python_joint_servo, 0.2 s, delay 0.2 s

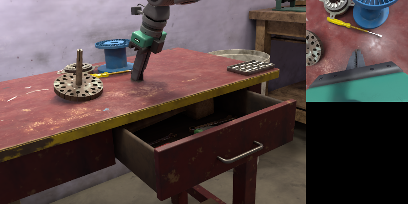R joints 90 58 11 32 -16 55 -8, 125 -760 778, 16 -38 -91, -92 -38 0, 6. Torso joints 359. Camera 611 101 1049, -50 -80 -34, -84 55 -6
arm.servo_j([1.566, 1.017, 0.187, 0.564, -0.274, 0.956, -0.131])
arm.gripper.move(0.006)
torso.move(0.359)

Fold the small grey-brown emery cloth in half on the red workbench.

arm.servo_j([1.566, 1.007, 0.195, 0.573, -0.271, 0.948, -0.135])
arm.gripper.move(0.001)
